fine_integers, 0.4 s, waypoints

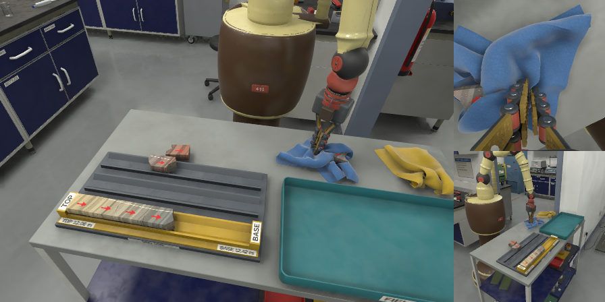R 426 196 27, -3 -4 -100, -46 -88 5, 2. Base. Camera 1110 5 583, -74 -9 -67, -15 99 3
42570,19643,2746,30071,-7424,-300,235,0,0,0

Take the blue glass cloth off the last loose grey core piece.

42351,19346,3001,27516,-6815,-1157,0,10,-10,0
